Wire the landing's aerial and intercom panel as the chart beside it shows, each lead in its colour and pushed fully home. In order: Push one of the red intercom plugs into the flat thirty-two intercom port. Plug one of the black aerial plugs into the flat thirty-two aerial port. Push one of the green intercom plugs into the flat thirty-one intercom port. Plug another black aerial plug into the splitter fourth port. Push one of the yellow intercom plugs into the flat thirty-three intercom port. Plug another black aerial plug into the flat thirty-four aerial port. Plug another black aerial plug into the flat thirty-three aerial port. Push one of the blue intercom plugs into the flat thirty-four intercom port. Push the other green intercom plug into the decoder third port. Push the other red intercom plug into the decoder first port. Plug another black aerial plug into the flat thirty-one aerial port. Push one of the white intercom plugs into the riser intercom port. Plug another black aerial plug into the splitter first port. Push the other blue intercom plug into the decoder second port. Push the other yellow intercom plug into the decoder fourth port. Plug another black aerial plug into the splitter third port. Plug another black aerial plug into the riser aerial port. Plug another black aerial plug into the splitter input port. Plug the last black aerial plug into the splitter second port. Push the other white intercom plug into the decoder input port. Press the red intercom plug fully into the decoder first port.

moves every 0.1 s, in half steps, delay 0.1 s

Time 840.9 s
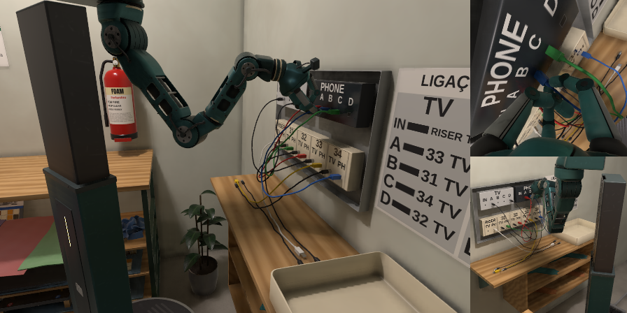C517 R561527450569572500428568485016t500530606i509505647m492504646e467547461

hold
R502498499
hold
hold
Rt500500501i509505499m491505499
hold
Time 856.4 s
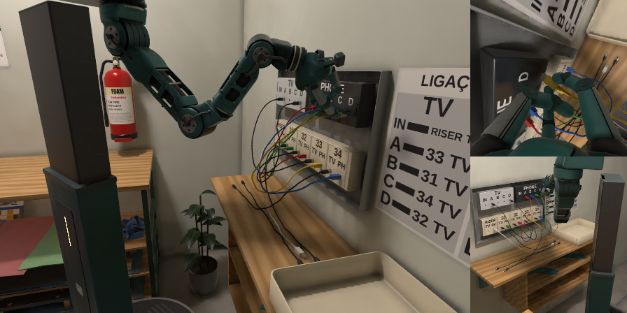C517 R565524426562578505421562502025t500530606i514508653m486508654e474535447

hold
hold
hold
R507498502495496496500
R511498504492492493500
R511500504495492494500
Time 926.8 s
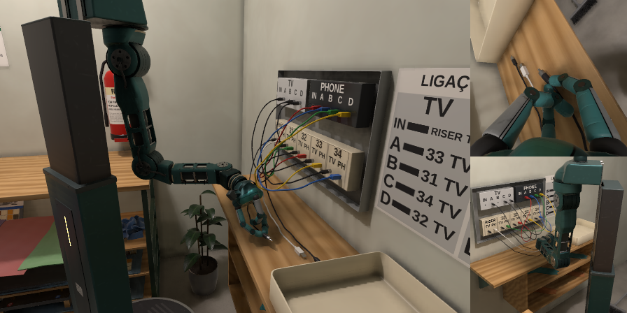C517 R521612427540572443459570559016t500529606i509505651m491505650e425579477

hold
hold
hold
R482482493494502495500
R464462485484504489500
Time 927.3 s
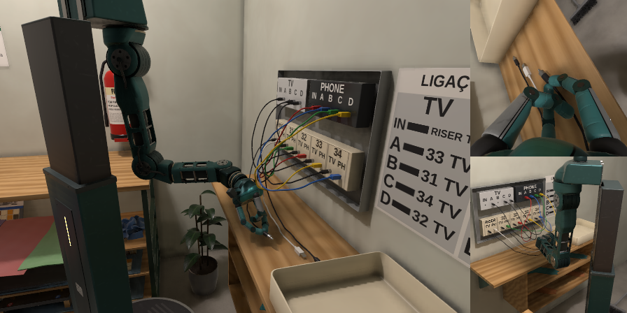C517 R521611427540571443459570558016t500529605i508505651m491505651e424579477

R449440478476504488500
R443422478470504487500
R448404481463504488500
R459394486459504488500
R468388494457502490500
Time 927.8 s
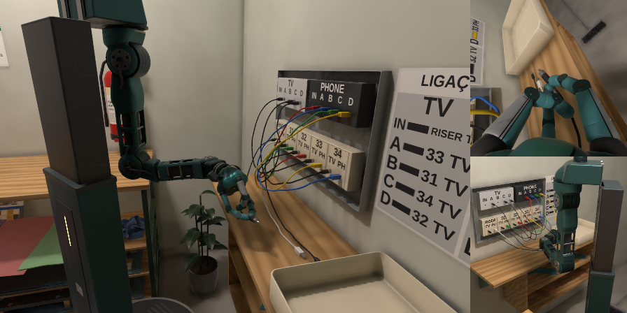C517 R508591422545550426469587539016t500529605i508505651m491505651e411579478

R476386501457502490500
R485382514457500490500
R494380525458496491500
R504384535460492490500
R510390543462490489500
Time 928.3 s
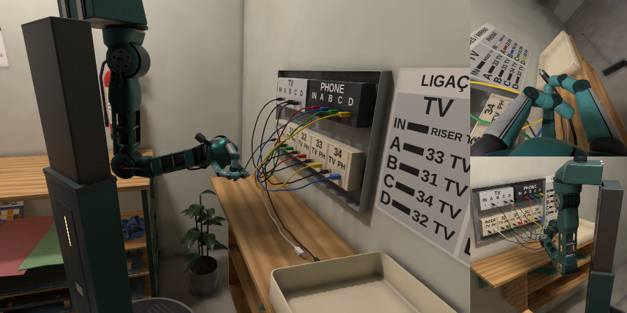C517 R504559424548515414477597504016t500529605i508504651m491505651e407579478

R513394550463488490500
R515398556463486490500
R517402562464486489500
R519406568467486490500
R517408572467484490500
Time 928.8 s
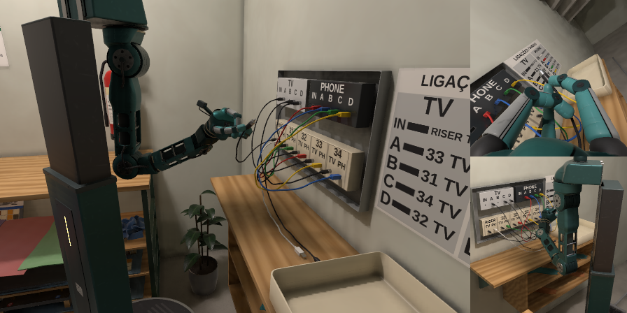C517 R508531439557483420487595471015t500529605i507504651m491505651e411579477

R515412576467484490500
R514412582470484490500
R512412586470484490500
R506416588471484492500
R503422590473484490500
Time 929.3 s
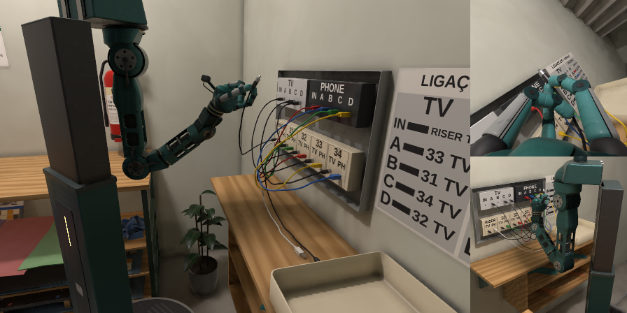C517 R512507461564458436500583445015t500529605i507504651m491505651e419579478

R500424593474484492500
R498424594475484494500
R496426595478484494500
R496430595481484494500
R497444582484486499500
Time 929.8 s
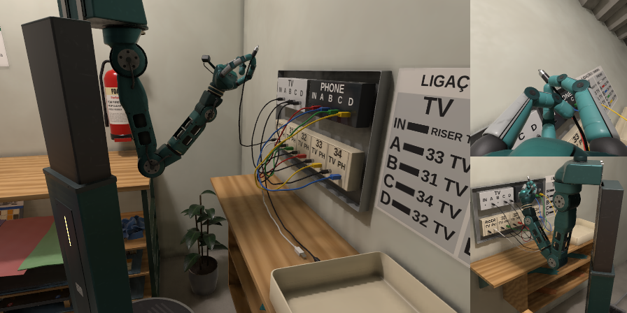C517 R512487486568442455513570429015t500529605i507504651m491505651e431578483

R497458570488488501500
R496466565490488503500
R497468562491488502500
R497476552494492505500
R498486544498494507500
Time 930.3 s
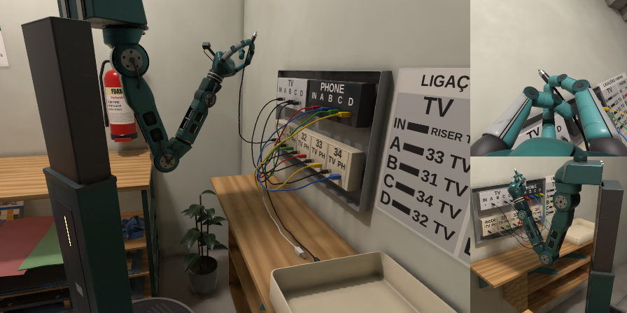C517 R512477503573440468519563425015t500529605i507504651m491505651e439576490

R496488538498494507500
R498488537498494507500
R499490536498494507500
R500490537498494507500
R508494557496490518500
